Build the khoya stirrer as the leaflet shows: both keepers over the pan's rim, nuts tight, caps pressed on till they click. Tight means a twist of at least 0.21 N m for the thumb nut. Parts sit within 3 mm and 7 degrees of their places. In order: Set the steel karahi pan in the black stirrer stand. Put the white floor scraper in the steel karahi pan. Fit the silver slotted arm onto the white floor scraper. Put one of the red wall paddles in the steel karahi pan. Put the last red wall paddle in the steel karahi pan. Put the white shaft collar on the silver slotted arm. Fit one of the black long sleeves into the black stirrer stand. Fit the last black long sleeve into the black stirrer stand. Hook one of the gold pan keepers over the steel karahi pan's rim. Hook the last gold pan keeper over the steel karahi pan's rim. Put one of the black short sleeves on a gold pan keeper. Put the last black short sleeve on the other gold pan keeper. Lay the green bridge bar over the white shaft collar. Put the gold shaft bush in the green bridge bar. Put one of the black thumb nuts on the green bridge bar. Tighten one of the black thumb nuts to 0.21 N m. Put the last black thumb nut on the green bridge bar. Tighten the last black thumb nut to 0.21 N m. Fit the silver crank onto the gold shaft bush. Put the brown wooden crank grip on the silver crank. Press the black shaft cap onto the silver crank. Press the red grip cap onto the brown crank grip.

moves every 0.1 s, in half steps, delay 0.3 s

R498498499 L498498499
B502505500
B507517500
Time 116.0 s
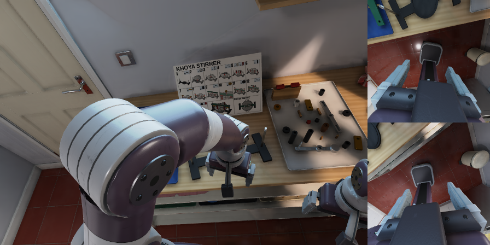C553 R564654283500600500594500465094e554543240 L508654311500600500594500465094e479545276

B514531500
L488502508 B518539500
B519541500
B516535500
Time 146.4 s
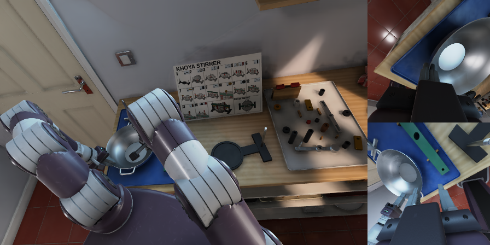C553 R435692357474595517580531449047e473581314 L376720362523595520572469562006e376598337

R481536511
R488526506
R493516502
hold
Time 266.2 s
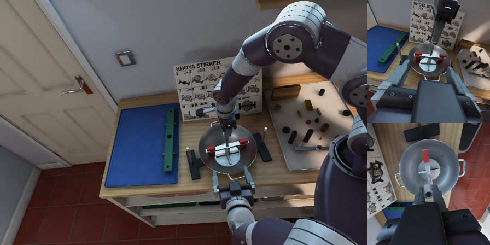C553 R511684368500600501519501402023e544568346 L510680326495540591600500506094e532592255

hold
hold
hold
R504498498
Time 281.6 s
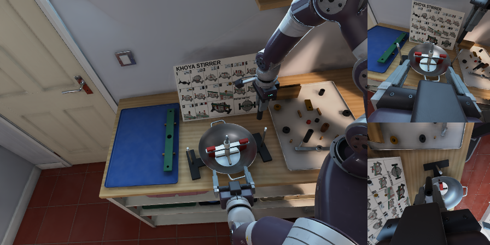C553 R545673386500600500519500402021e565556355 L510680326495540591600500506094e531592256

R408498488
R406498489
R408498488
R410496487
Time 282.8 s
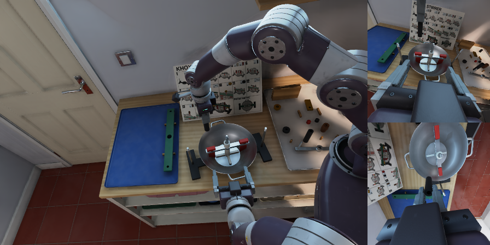C553 R491671377500600500519500402021e537570348 L510680326495540591600500506094e532592256

R456498459
R459500462
R459500465
R467504471
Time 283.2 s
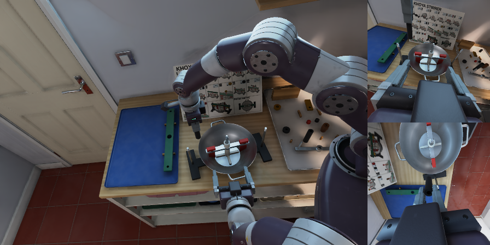C553 R481672368500600500519500402021e532573344 L510680326495540591600500506094e532592256

R477506477
R487506484
R495508491
R501506496
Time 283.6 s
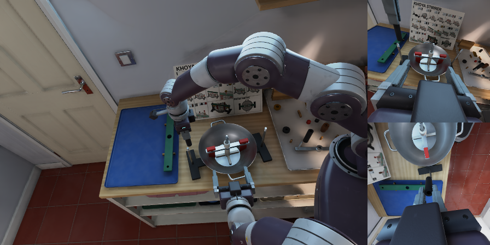C553 R473673361500600500519500402021e527577340 L510680326495540591600500506094e532592256

R502502497
hold
hold
R503500500
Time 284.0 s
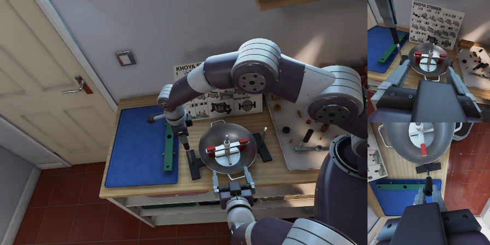C553 R471675359500600500519500402021e526579339 L510680326495540591600500505094e532592256

R506502499
R506502499
R506502499
R506506499
R504508498
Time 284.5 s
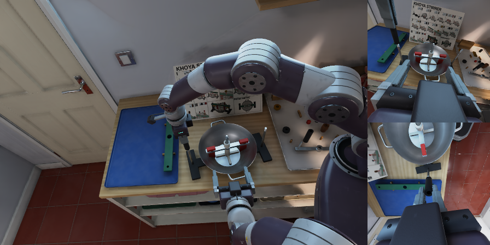C553 R471675359500600500519500402021e526579339 L510680326495540591600500505094e532592256

R504510498
R503512500
R503514500
R501516498
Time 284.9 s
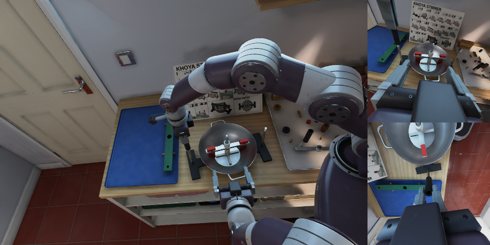C553 R471676359499600500519500402021e526579340 L510680326495540592600500505094e532592256

hold
R503516500
hold
hold
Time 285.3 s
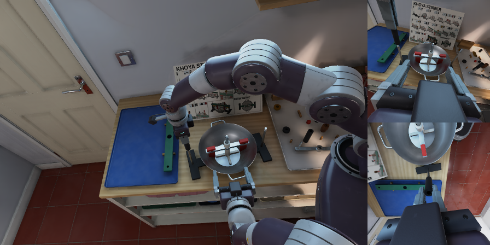C553 R471676359499600500519501402021e526580340 L510680326495540592600500505094e531592256

hold
R501494498
R504490498
R502490497
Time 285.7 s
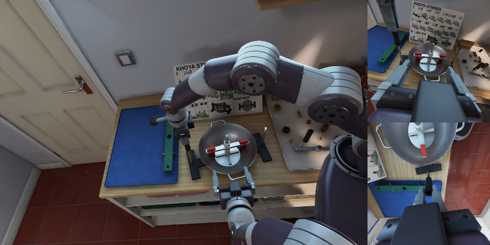C553 R471678359500600500519500402021e525581340 L510680326495540591600500506094e531592256

R502492497
R501492498
hold
R503494500
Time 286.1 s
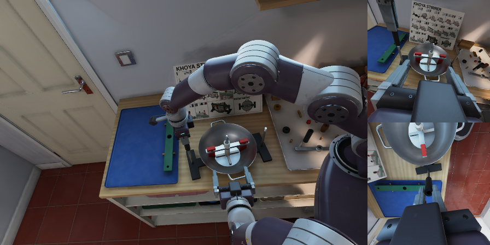C553 R471677359499600500519500402021e525580340 L510680326495540592600500505094e532592256

hold
hold
hold
R501498498
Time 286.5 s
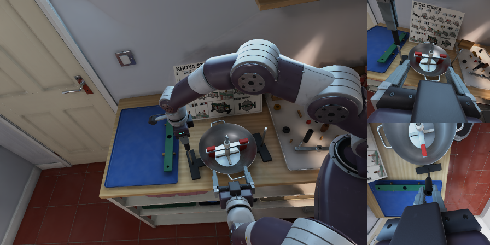C553 R471677360500600500519500402021e526580340 L510680326495540591600500505094e532592256

hold
R501500498
R500500497
R501502496
R501504496
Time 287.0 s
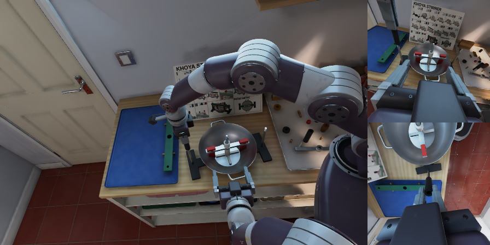C553 R471676360500600500519500402021e526580340 L510680326495540591600500505094e532592256

R501508496
R501508498
R501508498
R501506498
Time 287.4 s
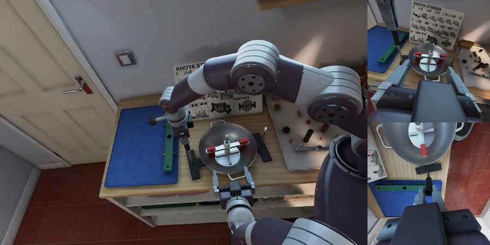C553 R471677359500600500519500402021e525580340 L510680326495540591600500505094e532592256

R502504497
R502502497
hold
hold
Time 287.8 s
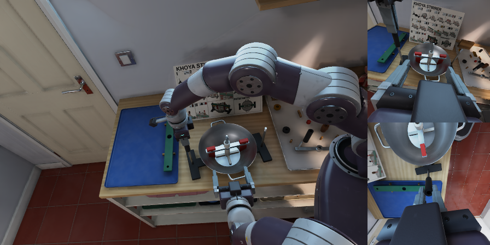C553 R471679359500600500519500402021e525582340 L510680326495540591600500505094e532592256

hold
R501502498
R501508498
R501518498
R501526498
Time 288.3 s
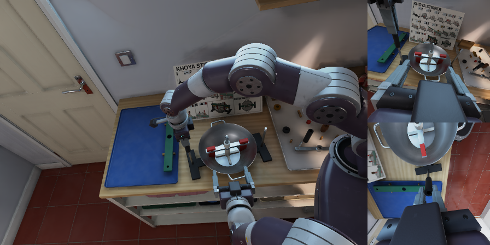C553 R471680359500600500519500402021e525582340 L510680326495540591600500505094e532592256

R501532498
R503536500
R503536500
R502536497
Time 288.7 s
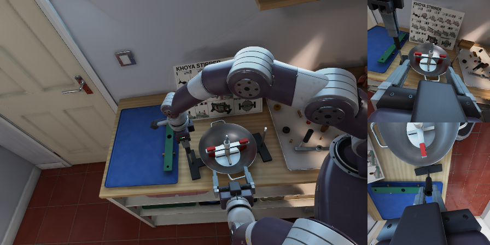C553 R471684359500600500519500402021e523585340 L510680326495540591600500505094e532592256

R502536497
R501536498
R501536498
R501534498
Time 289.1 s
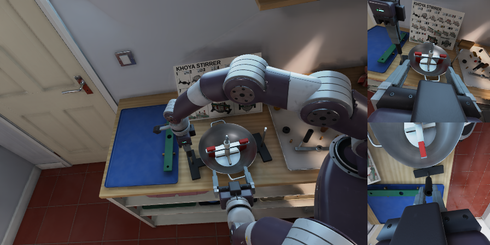C553 R471692359500600500519500402021e522590341 L510680326495540591600500506094e532592256

R503534500
R503534500
R503536500
R501536498
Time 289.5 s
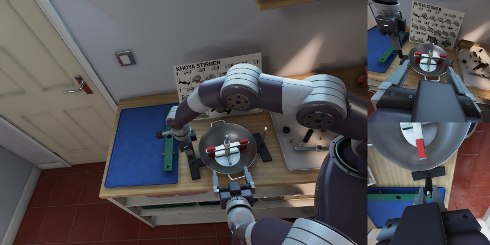C553 R471700359500600500519500402021e520596342 L510680326495540591600500506094e532592256

R501532498
R501528498
R501522498
R501512498
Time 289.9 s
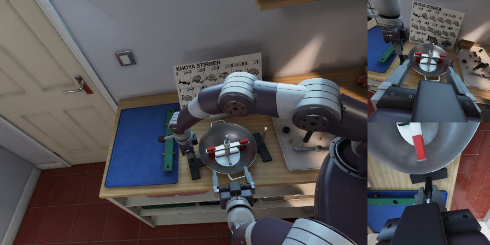C553 R471709360500600500519500402021e518603342 L510680326495540591600500506094e532592256

R501504498
hold
hold
R501498498500500500522
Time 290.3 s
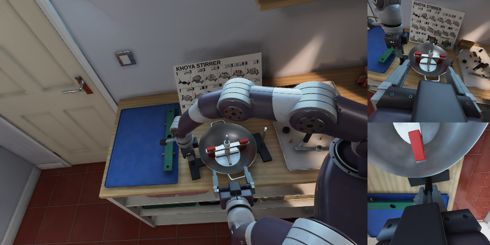C553 R471714360500600500519500402021e518607342 L510680326495540591600500505094e532592256

hold
hold
hold
hold
hold
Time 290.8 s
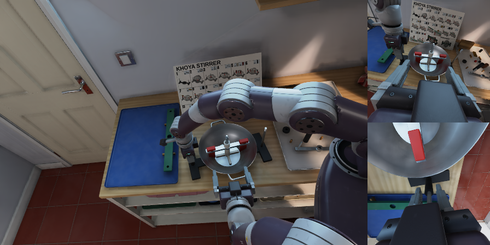C553 R471714360500600500519500402043e518608342 L510680326495540591600500505094e532592256

R501488498
R501476498
R502456497
R504438498
R506422499
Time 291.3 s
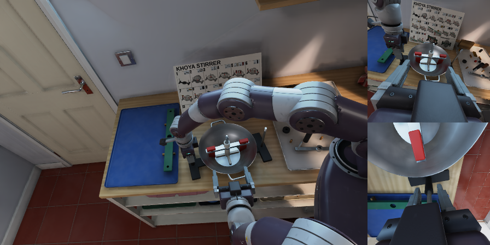C553 R471713360500600500519500402043e518607342 L510680326495540591600500505094e532592256

R512418502
R525422504
R543434507
R561448510
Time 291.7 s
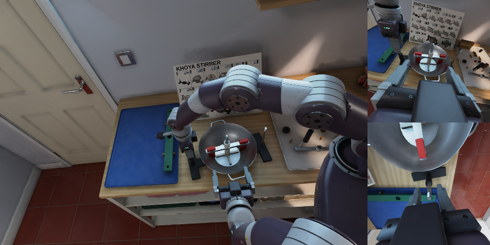C553 R471699360499600500519500402043e520597342 L510680326495540592600500505094e532592256

R574462510
R584470513
R586476515
R587484513
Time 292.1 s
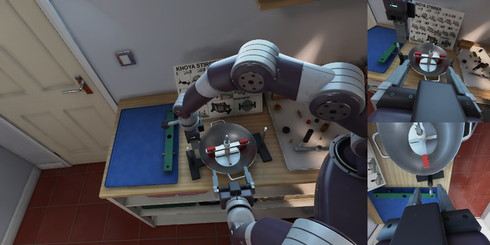C553 R481687362499600500519500402043e526582342 L510680326495540592600500505094e532592256

R588490511
R592496510
R595498509
R594500511
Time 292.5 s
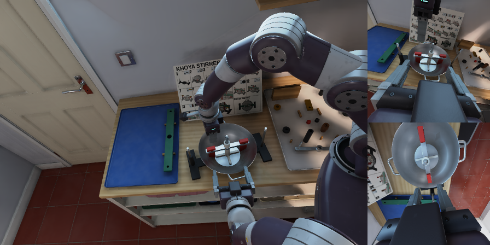C553 R499682365499600500519500402043e536571344 L510680326495540592600500505094e532592256

R592502510
R591502511
R592502512
R594502511
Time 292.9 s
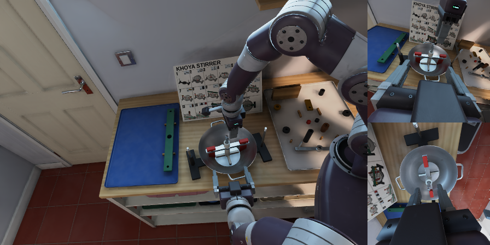C553 R518682368499600500519500402043e546565347 L510680326495540592600500505094e531592256

R595502509
R595502509
R592502510
R592504510
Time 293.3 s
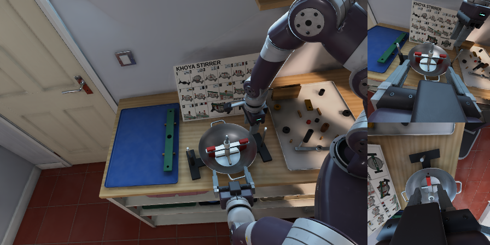C553 R538683371499600500519500402043e555561351 L510680326495540592600500505094e531592256

R592504510
R592500510e554494525
R593500508
R591508508
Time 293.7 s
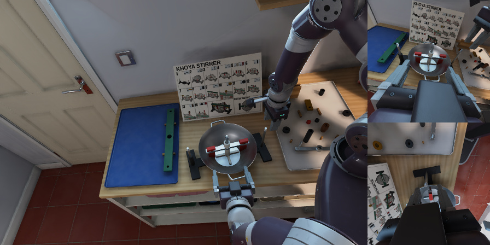C553 R557684373499600500519500402043e566560356 L510680326495540591600500505094e531592256

R591520508
R585534509
R579548507
R573556507
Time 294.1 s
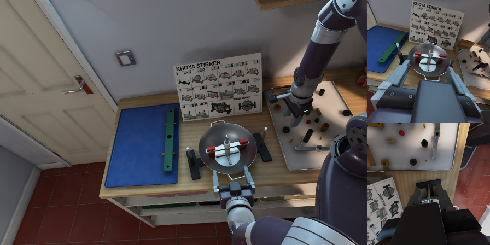C553 R576686376499600500519500402043e578559361 L510680326495540591600500505094e531592256

R567560505
R558554508
R549548506
R534540502
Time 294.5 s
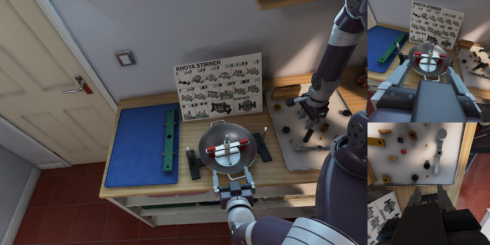C553 R592696378500600500519500402043e591568371 L510680326495540591600500505094e531592256

R521532499
R508524499
R503518500
R500512497
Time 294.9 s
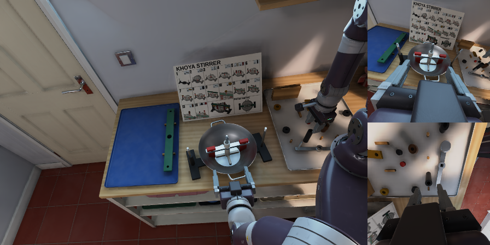C553 R601707379499600500519500402043e601578376 L510680326495540591600500505094e531592256

R500506497
hold
hold
hold
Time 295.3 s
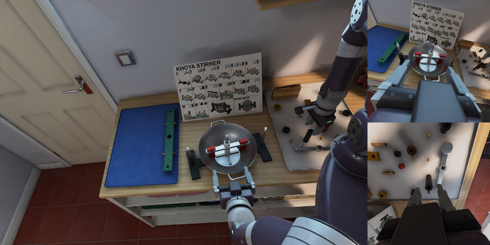C553 R602710379500600500519500402043e602583378 L510680326495540591600500505094e531592256

R500502497
R500506497
R500512497
R501516498
R501518498
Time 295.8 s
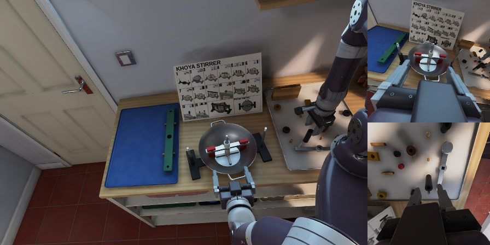C553 R602711379500600500519500402043e602584378 L510680326495540591600500505094e531592256

R501518498
R501514498
R500508497
hold
